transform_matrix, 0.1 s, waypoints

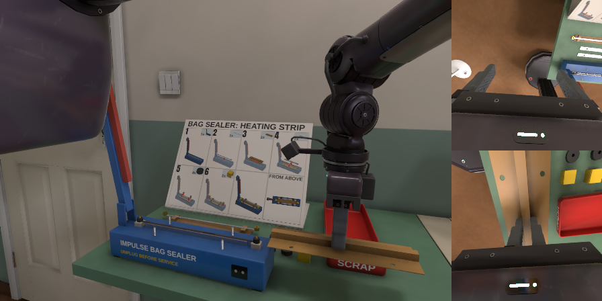R 352 -376 108, 0 0 -100, 100 -1 0, 13. L 494 287 347, 0 0 -100, 0 -100 0, 110. Base. Camera -130 -349 341, 92 33 -18, 34 -94 0
right matrix: 0.015 1.000 -0.001 0.352 1.000 -0.015 -0.001 -0.376 -0.001 -0.001 -1.000 0.108; gripper: 0.013
left matrix: 1.000 0.001 -0.002 0.494 0.001 -1.000 0.000 0.287 -0.002 0.000 -1.000 0.347; gripper: 0.110
base: 0.000 0.000 0.000

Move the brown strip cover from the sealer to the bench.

right matrix: 0.021 1.000 0.001 0.351 1.000 -0.021 -0.008 -0.398 -0.008 0.001 -1.000 0.092; gripper: 0.010
left matrix: 1.000 0.000 -0.001 0.494 0.000 -1.000 0.000 0.288 -0.001 0.000 -1.000 0.347
